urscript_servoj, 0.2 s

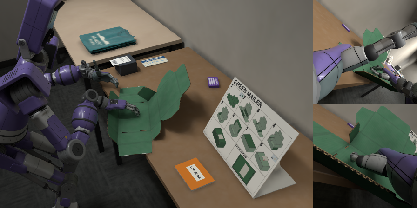R joints 57 23 -60 126 -16 -91 64, 472 -17 775, 32 4 -95, 95 -4 32, 24, tips 70 70 92, 21 107 124, 3 112 125, -13 107 122. L joints 6 29 21 117 115 -56 7, 383 194 850, 3 -99 -11, -100 -3 -2, 80, tips 123 -11 37, 22 -106 124, 4 -106 126, -12 -107 122. Torso joints 329. Base. Camera 475 -1444 1818, 9 82 -57, 99 -15 -7
servoj([0.9992, 0.4025, -1.0463, 2.2014, -0.2833, -1.5866, 1.1238]) # right
rq_move(192) # right
set_thumb([0.070, 0.070, 0.092]) # right
set_index([0.021, 0.107, 0.124]) # right
set_middle([0.003, 0.112, 0.125]) # right
set_ring([-0.013, 0.107, 0.122]) # right
servoj([0.1109, 0.5038, 0.3676, 2.0469, 1.9998, -0.9716, 0.1172]) # left
rq_move(43) # left
set_thumb([0.123, -0.011, 0.037]) # left
set_index([0.022, -0.106, 0.124]) # left
set_middle([0.004, -0.106, 0.126]) # left
set_ring([-0.012, -0.107, 0.122]) # left
set_torso([0.329])
set_base([0.000, 0.000, 0.0000])

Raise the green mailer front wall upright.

servoj([0.9994, 0.4015, -1.0379, 2.1908, -0.2586, -1.5870, 1.1219]) # right
rq_move(198) # right
set_index([0.022, 0.106, 0.124]) # right
set_middle([0.003, 0.108, 0.125]) # right
servoj([0.0624, 0.3965, 0.4212, 2.0132, 2.0852, -1.0939, -0.1343]) # left
set_thumb([0.123, -0.011, 0.038]) # left
set_index([0.022, -0.105, 0.124]) # left
set_middle([0.004, -0.106, 0.125]) # left
set_base([0.000, 0.000, -0.0004])
